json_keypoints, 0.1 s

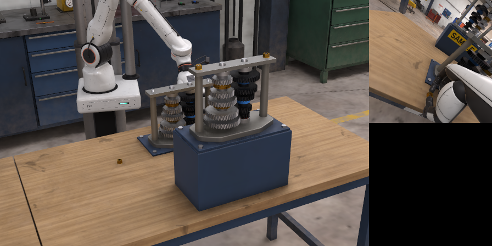R 448 410 815, 0 1 -100, 99 15 0, 4, tips 25 48 154, 26 82 156, 9 63 92, -15 60 82, -30 58 74. Base. Camera 2315 79 1676, -90 13 -43, 16 99 -2
{"arm": {"points": [447.8, 409.1, 935.5, 436.4, 408.0, 815.4, 460.0, 411.6, 815.5], "thumb": [24.5, 47.7, 154.3], "index": [25.6, 82.4, 156.2], "middle": [9.1, 63.4, 91.6], "ring": [-14.5, 59.9, 81.6], "little": [-30.4, 58.3, 74.3]}, "base": [0.0, 0.0, 0.000]}

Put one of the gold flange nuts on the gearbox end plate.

{"arm": {"points": [448.2, 409.1, 936.8, 438.5, 408.3, 816.8, 458.3, 411.3, 816.8], "thumb": [25.1, 51.2, 153.1], "index": [26.4, 79.6, 154.9], "middle": [9.1, 63.0, 91.8], "ring": [-14.7, 59.7, 81.3], "little": [-29.6, 57.6, 74.8]}, "base": [-0.1, 0.0, 0.000]}
